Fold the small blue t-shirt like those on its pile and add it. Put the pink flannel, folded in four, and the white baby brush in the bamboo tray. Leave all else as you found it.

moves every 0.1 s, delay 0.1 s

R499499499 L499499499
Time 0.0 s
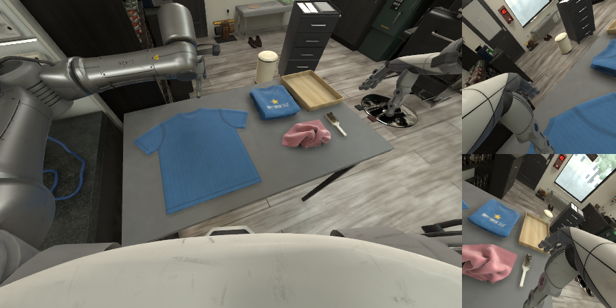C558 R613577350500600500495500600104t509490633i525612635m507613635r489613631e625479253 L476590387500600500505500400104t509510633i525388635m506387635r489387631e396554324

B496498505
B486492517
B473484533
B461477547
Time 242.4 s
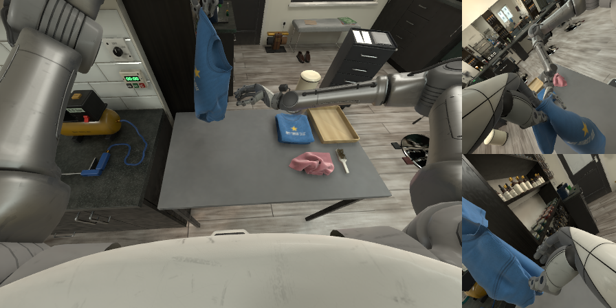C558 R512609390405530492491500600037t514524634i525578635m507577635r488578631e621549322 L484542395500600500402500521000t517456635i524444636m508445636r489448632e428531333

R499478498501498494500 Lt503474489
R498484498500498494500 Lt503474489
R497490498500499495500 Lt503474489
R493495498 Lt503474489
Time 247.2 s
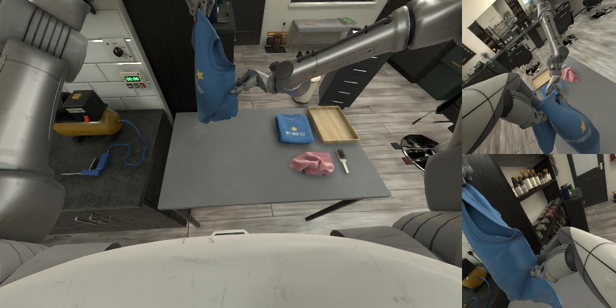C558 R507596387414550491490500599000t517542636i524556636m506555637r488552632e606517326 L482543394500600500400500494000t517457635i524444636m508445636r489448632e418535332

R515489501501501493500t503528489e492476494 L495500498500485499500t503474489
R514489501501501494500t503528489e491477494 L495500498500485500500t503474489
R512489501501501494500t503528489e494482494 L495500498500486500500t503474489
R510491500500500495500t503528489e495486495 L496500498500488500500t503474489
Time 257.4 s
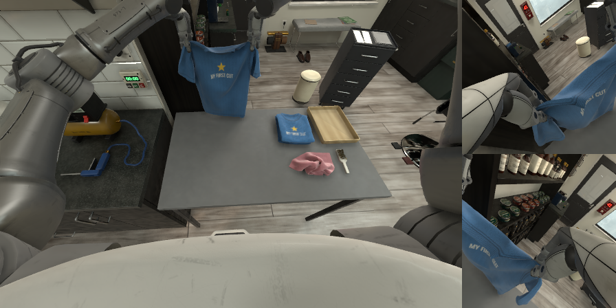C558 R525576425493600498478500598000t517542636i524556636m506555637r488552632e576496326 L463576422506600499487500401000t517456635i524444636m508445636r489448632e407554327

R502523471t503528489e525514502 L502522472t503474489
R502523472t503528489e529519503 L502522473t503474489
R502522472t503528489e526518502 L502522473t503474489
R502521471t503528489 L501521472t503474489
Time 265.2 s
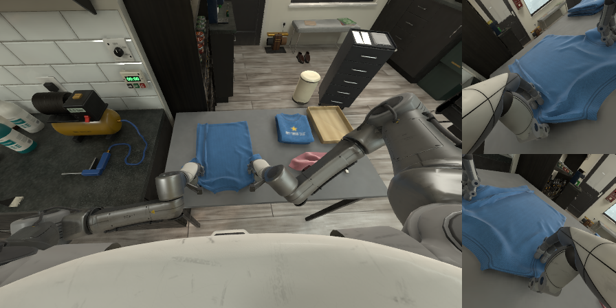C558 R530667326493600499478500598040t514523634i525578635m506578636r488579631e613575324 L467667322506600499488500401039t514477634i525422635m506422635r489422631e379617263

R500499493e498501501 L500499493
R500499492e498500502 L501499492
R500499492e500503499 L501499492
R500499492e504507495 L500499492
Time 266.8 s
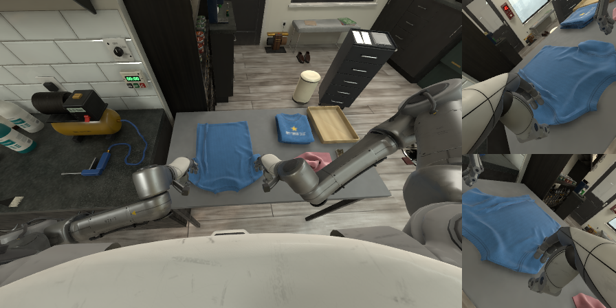C558 R537650322498600499467500594040t514523634i525578635m506578636r488579631e623563320 L462650318503600500475500403039t514477634i525422635m506422635r489422631e377617256

R508492503501497499500 L488493502e599563442
R507492505500497499500 L487495501500501503500e609549457
R510490506500495499500 L487493503501503503500e614534478
R513488507500493499500 L485490505501506503500e615519501
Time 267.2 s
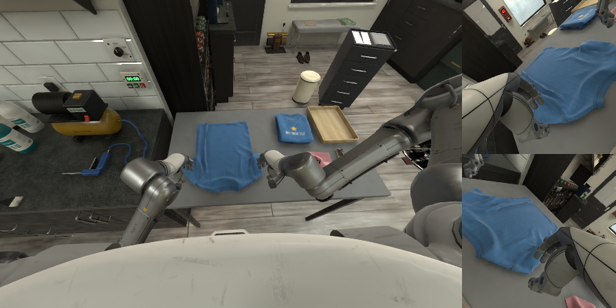C558 R540647324499600500463500593040t514523634i525578635m506578636r488579631e626557318 L457646320502600500472500404039t514477634i525422635m506422635r489422631e414643232

R516487508500492499500 L482488505500507502500e600507520
R519486510500491500500 L480487506499509502500e567499535
R521484511500489500500 L477486508500511501500e526497540
R522486511500489500500 L475487509500511501500e486499533
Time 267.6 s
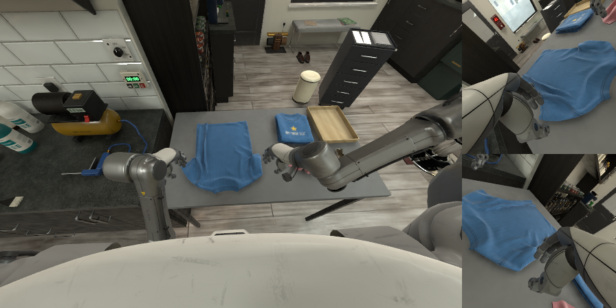C558 R547642328500600500451500587040t514523634i525578635m506578636r488579631e633546311 L449641323501600500460501408039t514477634i525422635m506422635r489422631e452647237

R520488510500491500500 L475489508500510501500e462500524
R517491508500493500500 L480492506500508501500e460499516
R513494505500494500500 L486495504500505500500e470498510
R508497503 L492497502500502500500e483498505
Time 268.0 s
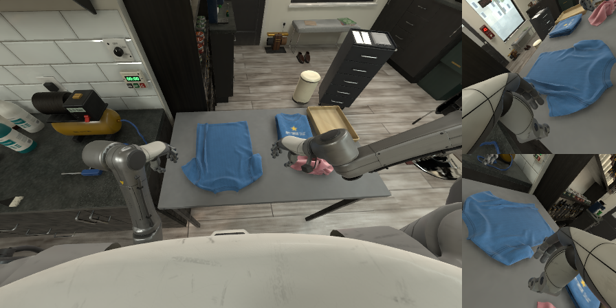C558 R556637332500600500440500580040t514523634i525578635m506578636r488579631e641535301 L441637327500600500448500415039t514477634i525422635m506422635r489422631e442647247

L497498501500501500500
hold
L499500499
hold
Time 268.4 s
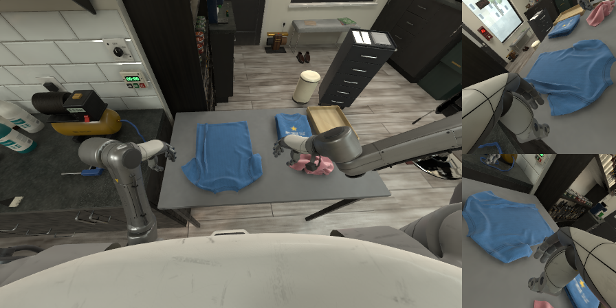C558 R557637333500600500439500579040t514523634i525578635m506578636r488579631e642534299 L440637327500600500447500415039t514477634i525422635m506422635r489422631e437647249

hold
hold
R498500499
L498500499
hold
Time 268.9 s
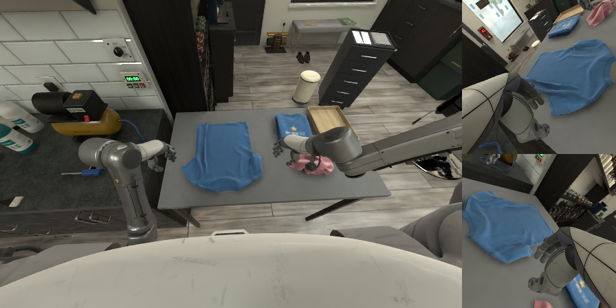C558 R557637333500600500439500579040t514523634i525578635m506578636r488579631e641534299 L440637327500600500447500415039t514477634i525422635m506422635r489422631e437647248

hold
hold
B503500500
R499499499 B513501500
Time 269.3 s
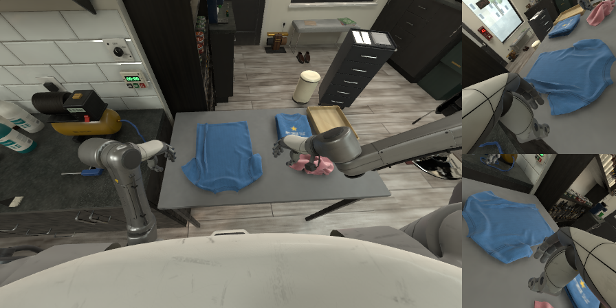C558 R557637333500600500439500579040t514523634i525578635m506578636r488579631e641534299 L439637327500600500447500415039t514477634i525422635m506422635r489422631e437647248

B525503500
L499501503 B532504500
B529503500
B517502500
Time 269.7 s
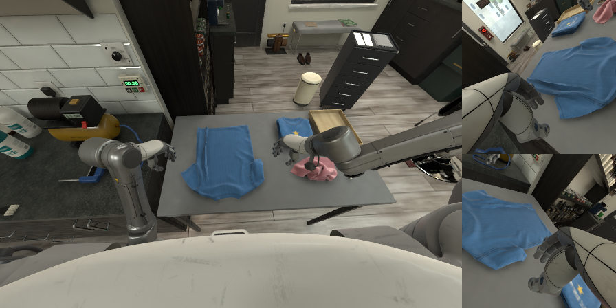C558 R557637333500600500439500579040t514523634i525578635m506578636r488579631e641534298 L439637327500600500447500415039t514477634i525422635m506422635r489422631e438647247

hold
hold
hold
hold
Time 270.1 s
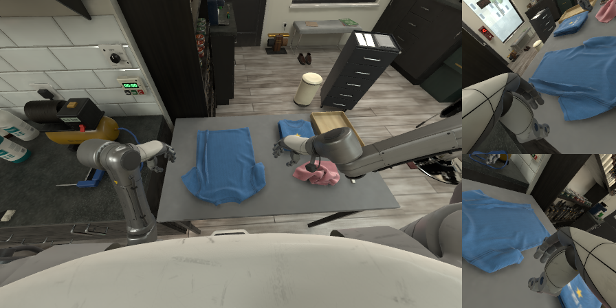C558 R557637333500600501439499579040t514523634i525578635m506578636r488579631e642534299 L439636327500600501447501415039t514477634i525422635m506422635r489422631e437647249

hold
hold
hold
hold
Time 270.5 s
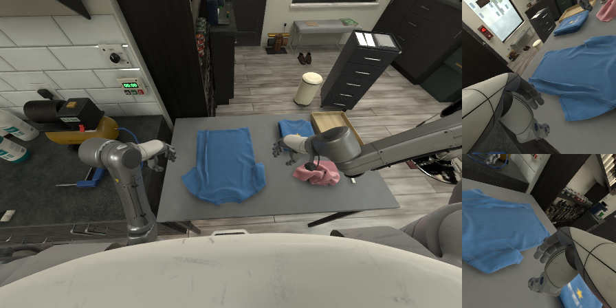C558 R557637333500600500439500579040t514523634i525578635m506578636r488579631e641534298 L439637327500600500447500415039t514477634i525422635m506422635r489422631e437647248

hold
hold
R492500500500497500500 L500500504500502500500e493499504
R484499499500493500500 L500500509500504500500e485498507
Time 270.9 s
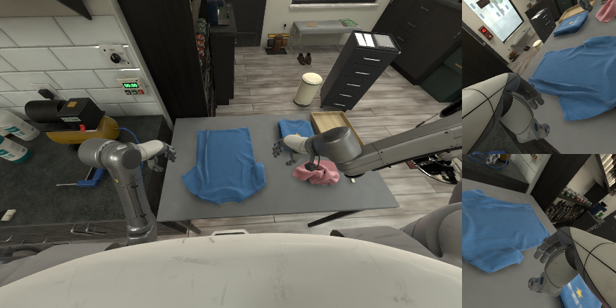C558 R556637333500600500439500579040t514523634i525578635m506578636r488579631e641534299 L439637327500600500447500415039t514477634i525422635m506422635r489422631e437647248

R474499498500489500500 L501500514501507499500e476496510
R466499497500487500500 L502500517501509499500e470494512
R460499497500484500500 L503501521501511499500e467491515
R457498497500482500500 L504501524501512499500e467489518
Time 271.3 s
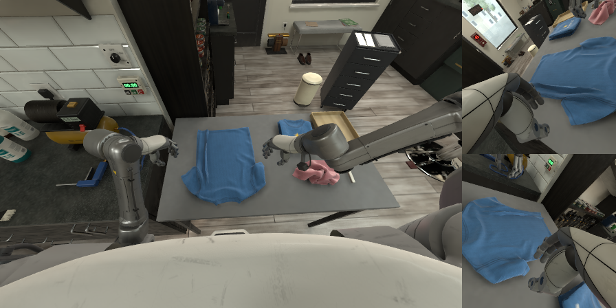C558 R545637332500600500426500568040t514523634i525578635m506578636r488579631e636535307 L441637334500600500438500422039t514477634i525422635m506422635r489422631e428645252

R456499496500481500500 L506502525501512499500e468488520
R456499496500482500500 L507502525501512499500e470486521
R456499496500482500500 L507502526501512498500e473485522
R456498496500481500500 L506503526501512498500e482486524
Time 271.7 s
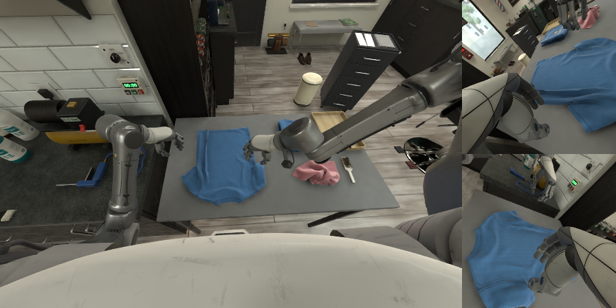C558 R527637331500600500411501546040t514523634i525578635m506578636r488579631e621534321 L444638345501600500425501434039t514477634i525422635m506422635r489422631e415640260

R456499496500481500500 L507504526501513499500
R456499497500481501500 L508503527502513499500
R456500496500482501500 L509503527502512499500
R456502496500482500500 L510504527501512499500
